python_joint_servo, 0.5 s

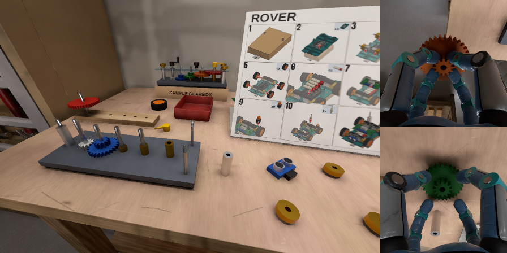R joints 41 130 -85 130 98 -41 -24, 184 -549 34, 0 0 -100, 85 52 0, 46, tips 0 -30 123, 30 0 123, 0 30 123, -30 0 124. L joints 60 83 -45 111 -84 97 -10, 416 388 154, 0 0 -100, 60 -80 0, 19, tips 0 16 123, 16 0 123, 0 -16 123, -16 0 123. Torso joints 403. Base. Head -5 31. Camera 167 -8 198, 85 -8 -52, -9 -100 0
right.servo_j([0.717, 2.263, -1.480, 2.266, 1.714, -0.714, -0.412])
right.gripper.move(0.046)
right.move_thumb(0.000, -0.030, 0.123)
right.move_index(0.030, 0.000, 0.123)
right.move_middle(0.000, 0.030, 0.123)
right.move_ring(-0.030, 0.000, 0.124)
left.servo_j([1.045, 1.442, -0.790, 1.933, -1.468, 1.691, -0.178])
left.gripper.move(0.019)
left.move_thumb(0.000, 0.016, 0.123)
left.move_index(0.016, 0.000, 0.123)
left.move_middle(0.000, -0.016, 0.123)
left.move_ring(-0.016, 0.000, 0.123)
torso.move(0.403)
base.move(0.000, 0.000, 0.000)
head.move(-0.089, 0.542)

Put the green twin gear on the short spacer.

right.servo_j([0.701, 2.227, -1.490, 2.256, 1.672, -0.690, -0.376])
left.gripper.move(0.004)
left.move_thumb(0.001, 0.005, 0.118)
left.move_index(0.000, -0.002, 0.115)
left.move_middle(0.006, 0.003, 0.113)
left.move_ring(-0.001, -0.004, 0.115)
head.move(-0.086, 0.542)
